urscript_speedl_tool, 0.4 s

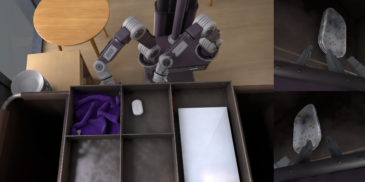R -138 1209 411, 33 62 -71, -90 44 -4, 42. L 23 1209 433, -32 66 -68, -89 -46 -4, 42. Camera 1984, -4 92 39, 100 4 0

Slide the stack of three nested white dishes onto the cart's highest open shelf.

speedl(in_tool([-0.083, -0.004, -0.085, 0.00, 0.00, 0.00]), a=5) # right
rq_move(158) # right
speedl(in_tool([-0.087, -0.004, -0.081, 0.00, 0.00, 0.00]), a=5) # left
rq_move(157) # left
